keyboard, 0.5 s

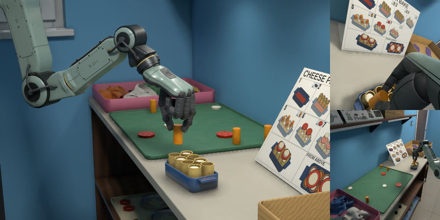R 26 363 1372, 1 100 0, 87 -1 -49, 9, tips 20 37 148, 21 76 150, 9 54 76, -13 52 68. Base. Camera 501, 0 23 97, 100 2 0

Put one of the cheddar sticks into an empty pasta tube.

> a10 f17 s20 e1 x9
